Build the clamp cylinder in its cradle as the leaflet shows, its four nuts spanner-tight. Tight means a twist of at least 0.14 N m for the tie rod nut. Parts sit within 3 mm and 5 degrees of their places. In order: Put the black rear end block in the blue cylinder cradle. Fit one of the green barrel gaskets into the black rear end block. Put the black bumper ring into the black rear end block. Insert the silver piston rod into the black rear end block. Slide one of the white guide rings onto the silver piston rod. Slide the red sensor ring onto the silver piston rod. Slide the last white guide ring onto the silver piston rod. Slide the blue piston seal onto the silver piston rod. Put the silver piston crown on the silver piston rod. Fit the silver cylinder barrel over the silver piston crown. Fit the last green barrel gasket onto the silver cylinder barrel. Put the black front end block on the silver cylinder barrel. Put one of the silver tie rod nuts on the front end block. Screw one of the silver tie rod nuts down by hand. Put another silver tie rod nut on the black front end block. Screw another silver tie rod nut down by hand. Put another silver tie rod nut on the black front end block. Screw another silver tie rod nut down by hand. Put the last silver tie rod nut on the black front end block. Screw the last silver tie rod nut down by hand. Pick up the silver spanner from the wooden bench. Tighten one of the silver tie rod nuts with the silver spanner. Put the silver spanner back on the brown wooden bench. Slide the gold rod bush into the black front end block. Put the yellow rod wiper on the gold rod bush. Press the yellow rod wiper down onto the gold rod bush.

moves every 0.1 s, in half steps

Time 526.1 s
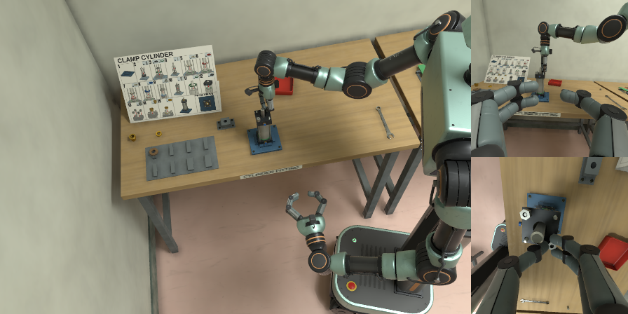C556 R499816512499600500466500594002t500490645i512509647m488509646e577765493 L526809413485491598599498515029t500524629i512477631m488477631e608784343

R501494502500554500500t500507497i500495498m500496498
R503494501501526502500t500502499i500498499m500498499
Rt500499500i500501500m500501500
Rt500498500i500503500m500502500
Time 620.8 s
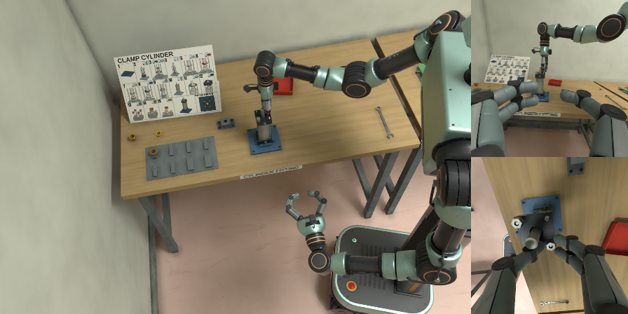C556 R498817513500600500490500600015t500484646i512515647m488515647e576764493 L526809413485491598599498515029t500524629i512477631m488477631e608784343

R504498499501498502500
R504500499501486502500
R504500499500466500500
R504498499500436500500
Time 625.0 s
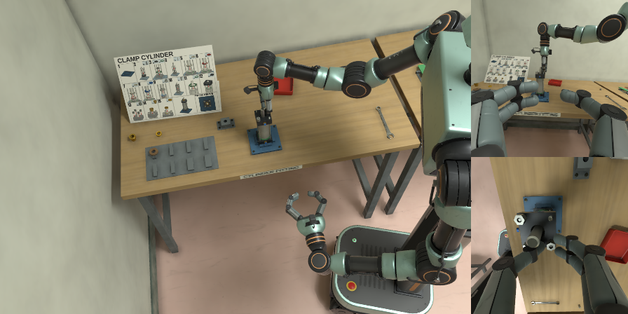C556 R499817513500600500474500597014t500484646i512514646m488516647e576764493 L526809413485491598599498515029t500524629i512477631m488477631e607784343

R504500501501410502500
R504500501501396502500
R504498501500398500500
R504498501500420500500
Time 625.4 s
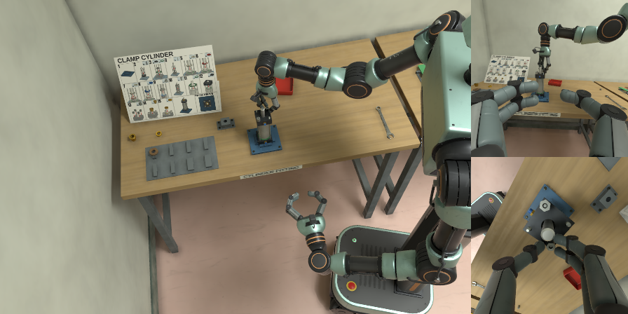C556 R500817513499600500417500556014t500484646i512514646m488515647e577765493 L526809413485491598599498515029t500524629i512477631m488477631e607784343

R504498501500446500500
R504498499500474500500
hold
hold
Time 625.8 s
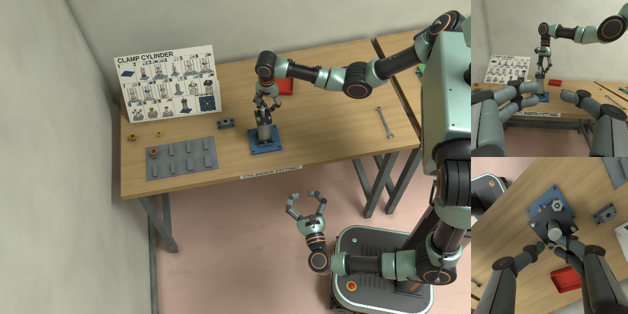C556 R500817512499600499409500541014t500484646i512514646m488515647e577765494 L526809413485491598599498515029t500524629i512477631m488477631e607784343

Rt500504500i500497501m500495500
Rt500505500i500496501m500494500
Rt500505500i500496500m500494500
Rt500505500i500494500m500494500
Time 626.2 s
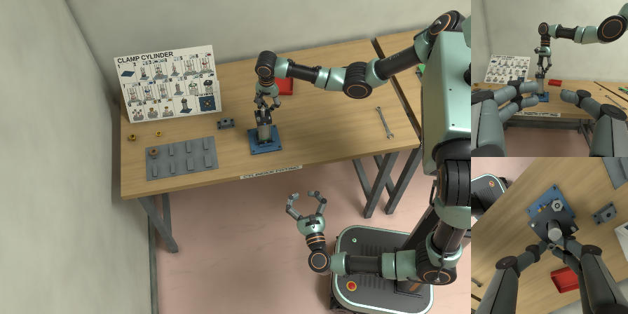C556 R500817512499600499409500541006t500488646i512511647m488511647e578765493 L526809413485491598599498515029t500524629i512477631m488477631e607784343

R503498501500502500500t500500499i500494500m500499500
R502498499500516500500i500494500m500500499
R502498499500534500500t500504499i500499499m500495498
R501498497500564500500t500508498i500498498m500492497
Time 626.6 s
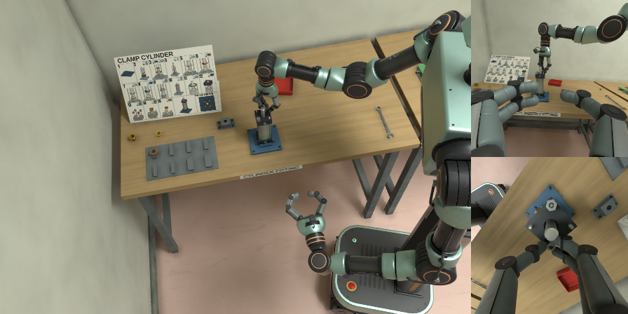C556 R500817512499600500417500556004t500488646i512508647m488510647e577765493 L526809413485491598599498515029t500524629i512477631m488477631e607784343

R501498497500590500500t500509497i500498498
R499498498500604500500i500497498
R497498499500600500500t500508497i500496498m500492497
R500498500500578500500t500508497i500495498m500491497
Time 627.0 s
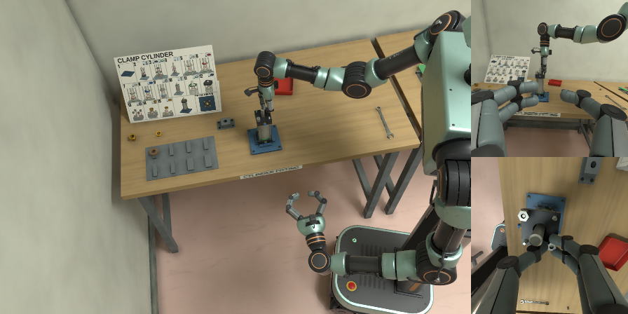C556 R499817513500600500474500597002t500490646i512508646m488509647e577764493 L526809413485491598599498515029t500524629i512477631m488477631e608784343

R502498499501552502500t500507497i500496498m500493497
R502498499501524502500t500502499i500499500m500498499
R502498499500508500500t500499500i500501500m500501500
Rt500498500i500503500m500502500
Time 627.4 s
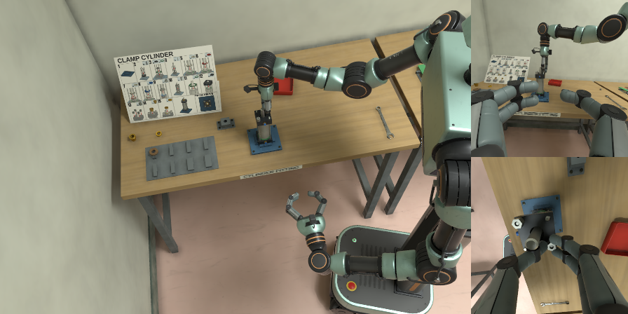C556 R498817513499600500490500600004t500488646i512508646m488510647e577764493 L526809413485491598599498515029t500524629i512477631m488477631e607784343

Rt500497500i500504500m500503500
Rt500496500i500505500m500504500
Ri500506500m500505499
hold
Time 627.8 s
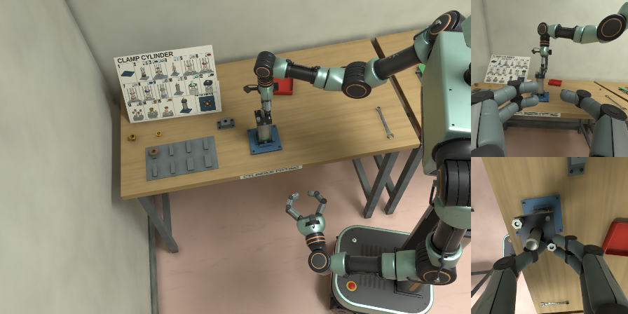C556 R498817513499600500490500600013t500485646i512514646m488515647e577764493 L526809413485491598599498515029t500524629i512477631m488477631e607784343

Rm500502499
hold
R504498501500498500500m500499500
R504498501500486500500
R502498499500466500500
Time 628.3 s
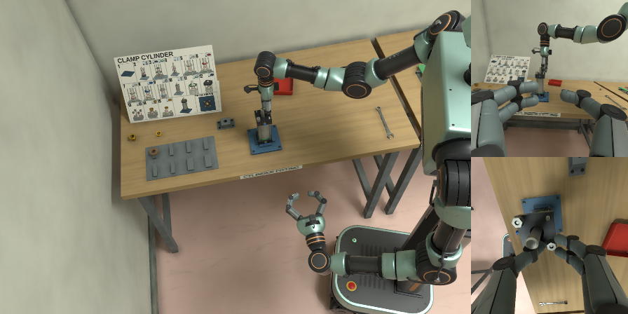C556 R499817513499600500486500599014t500484646i512515646m488515646e577764493 L526809413485491598599498515029t500524629i512477631m488477631e608784343

R502498499500436500500
R504498501500410500500
R507498502500398500500
R505496502500398500500
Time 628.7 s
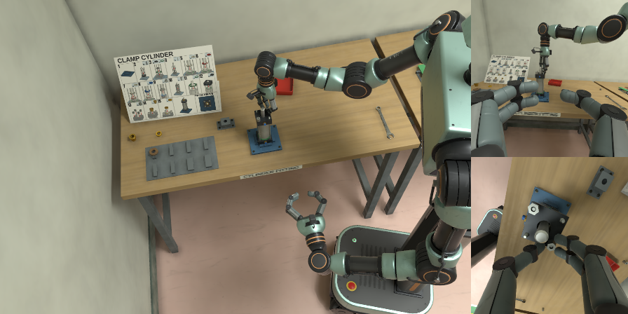C556 R500817512500600500434500575014t500484646i512515646m488515646e577765493 L526809413485491598599498515029t500524629i512477631m488477631e608784343

R504498501500422500500
R504498501500446500500
R504500499500474500500
R502498499
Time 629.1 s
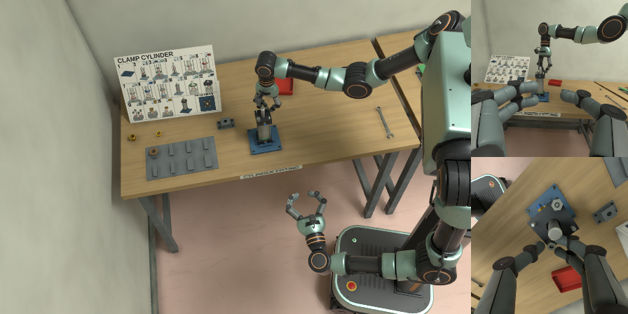C556 R500817513500600500409500542014t500484646i512515646m488515646e577765493 L526809413485491598599498515029t500524629i512477631m488477631e608784343

hold
hold
Rt500506499i500496500m500496500
hold
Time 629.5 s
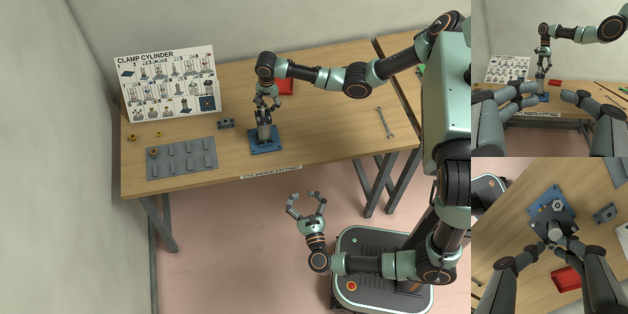C556 R500817512500600500409500541013t500485646i512515646m488514646e577765493 L526809413485491598599498515029t500524629i512477631m488477631e607784343

Rt500505500m500495500
Rt500499500i500496500m500495500
Rt500499500i500496500m500495500
Ri500496500m500501500
R502498499500508500500i500495500
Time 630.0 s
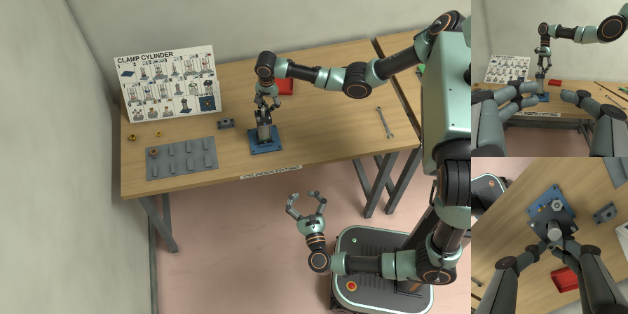C556 R500817513500600500409500541006t500487646i512510647m488510647e577765493 L526809413485491598599498515029t500524629i512477631m488477631e607784343

R504498499500524500500i500495500m500501499
R504498499500548500500i500497500m500499500
R502498499500578500500t500504499i500498499m500496499
R500498500500598500500t500507497i500496497m500493498
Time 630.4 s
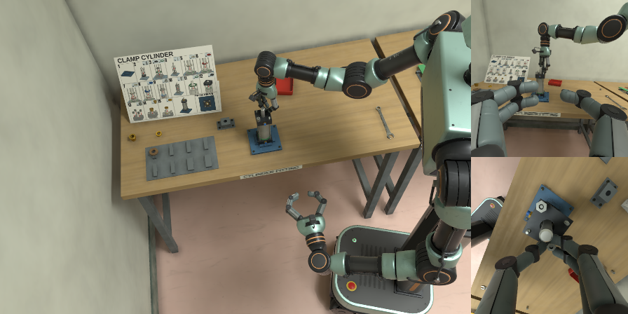C556 R499817512500600500435500576005t500488646i512507647m488511647e577765493 L526809413485491598599498515029t500524629i512477631m488477631e608784343

R500496500501604502500t500508497i500496497m500492497
R502496499501592502500t500507497i500497498m500493497
R502496499500568500500t500507497
R502496499500538500500t500504499i500499500m500497499
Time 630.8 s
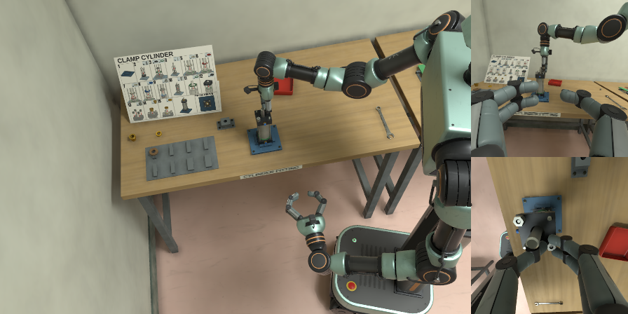C556 R498817513500600500487500599003t500489645i512506645m488510647e577764493 L526809413485491598599498515029t500524629i512477631m488477631e608784343

R502496499500516500500t500499500i500500501m500500501
Rt500498500i500502500m500502500
Rt500497500i500503500m500503500
Rt500496499i500504499m500504499
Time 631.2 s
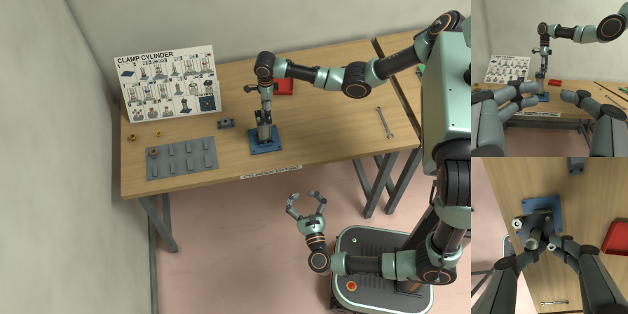C556 R498817513500600500490500600008t500486645i512508646m488513647e577764493 L526809413485491598599498515029t500524629i512477631m488477631e608784343

Rt500498500
R504498501i500503500m500502500
Ri500503500
R504498501500492500500
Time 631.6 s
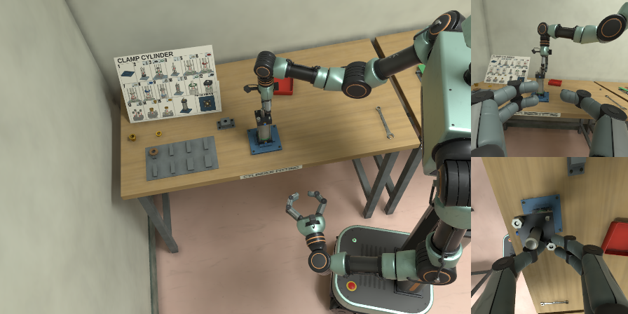C556 R499817513500600500490500599012t500484645i512511645m488515647e577764493 L526809413485491598599498515029t500524629i512477631m488477631e608784343

R504498499500478500500i500502501
R504498501500452500500
R504498501500422500500i500500501
R505498502500400500500i500499500
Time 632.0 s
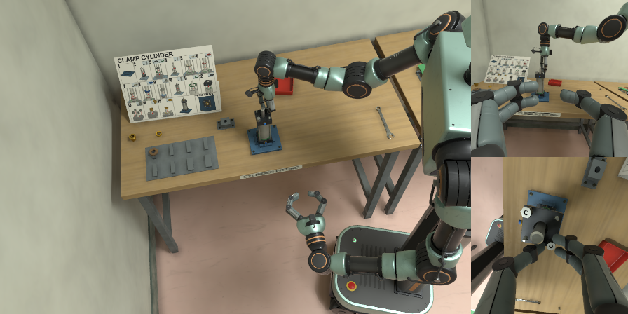C556 R499817513500600500449500586013t500484645i512513646m488515647e577765493 L526809413485491598599498515029t500524629i512477631m488477631e608784343

R504498501498396501500i500501500
R504498501498410501500i500502500
R503498501500436500500
R502498499500462500500
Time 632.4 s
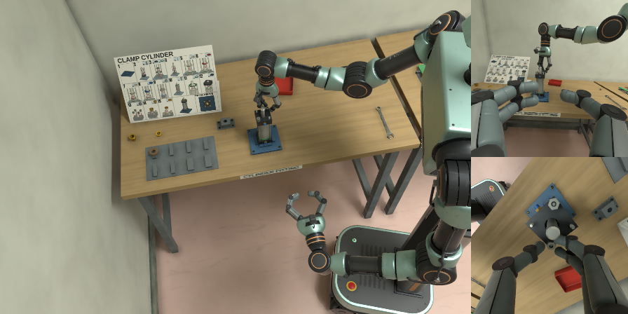C556 R500817513500600499412500548014t500484645i512514646m488515647e577765494 L526809413485491598599498515029t500524629i512477631m488477631e607784343

R501498497500484500500i500501500
hold
hold
Rt500505500i500496500m500494500
hold
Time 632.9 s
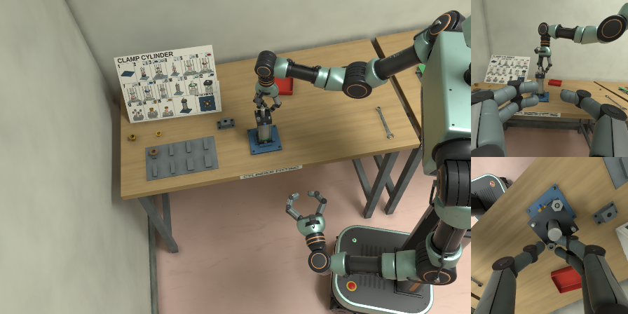C556 R500817513500600499409500542013t500485645i512514646m488515647e577765494 L526809413485491598599498515029t500524629i512477631m488477631e607784343

Rt500505500i500495500m500494499
Rt500499500i500495500m500494499
Rt500499499i500498500m500499499
Rt500504498i500499499m500496499
Rt500509497i500497498m500495498
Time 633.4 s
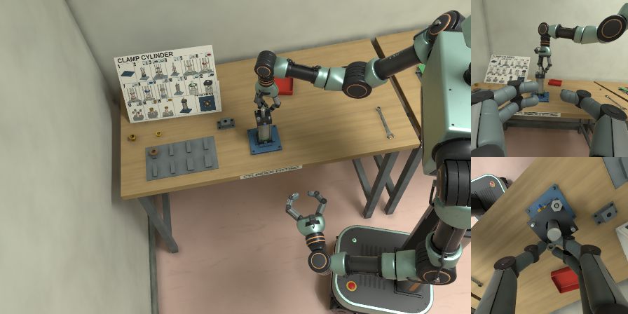C556 R500817513500600499409500542006t500487645i512510646m488510647e577765494 L526809413485491598599498515029t500524629i512477631m488477631e607784343

Rt500511496i500496497m500493497
R502498499501508502500i500495498
R500498500501522502500t500508497m500492497
R499496498500548500500i500497499
